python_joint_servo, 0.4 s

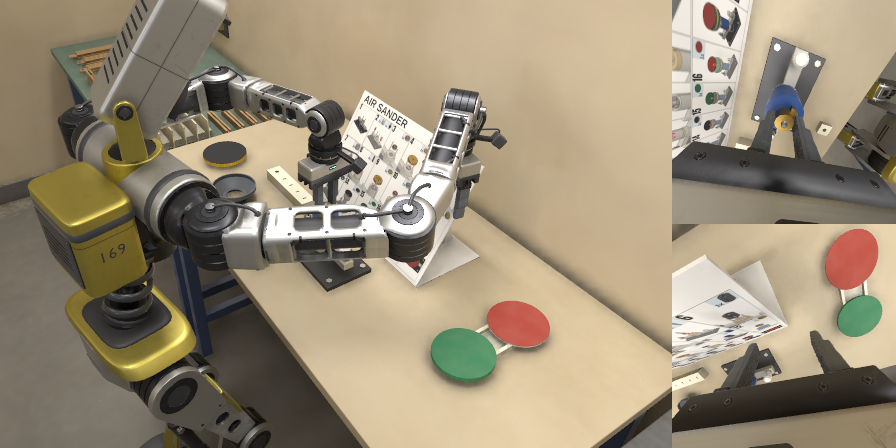R joints 94 49 -78 75 89 -106 46, 517 -331 221, 0 0 -100, -34 -94 0, 71. L joints 92 -4 -87 80 91 -94 -10, 395 -102 154, 0 0 -100, -100 7 0, 25. Torso joints 429. Base. Camera -330 -886 934, 55 57 -62, 72 -69 0
right.servo_j([1.645, 0.854, -1.355, 1.302, 1.548, -1.847, 0.802])
right.gripper.move(0.071)
left.servo_j([1.606, -0.071, -1.511, 1.394, 1.596, -1.635, -0.176])
left.gripper.move(0.025)
torso.move(0.429)
base.move(0.000, 0.000, 0.000)

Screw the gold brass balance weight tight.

left.servo_j([1.607, -0.071, -1.512, 1.395, 1.594, -1.637, -0.181])
left.gripper.move(0.037)
